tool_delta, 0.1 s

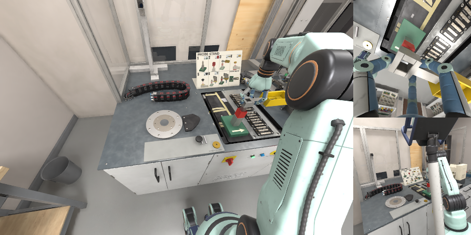R 401 410 495, 6 100 0, 99 -6 16, 45, tips 0 -48 146, 19 12 145, -18 11 145. Base. Camera 1497, 0 74 67, 100 0 0

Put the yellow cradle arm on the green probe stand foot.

R500500504498500500485t500532491i490478490m511478488 B500500500
